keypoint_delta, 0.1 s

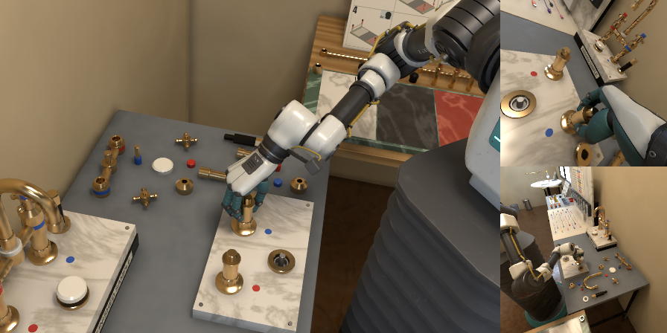R 61 854 767, 0 100 0, -86 0 -50, 21, tips 15 28 124, 25 64 125, 7 64 125, -10 43 56, -22 42 51. Base. Camera 938, 6 69 73, 100 -8 0

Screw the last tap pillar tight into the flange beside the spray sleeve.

R502501499488500490510500512t502525492i497487496m499486494r500500500l501499501 B500500500
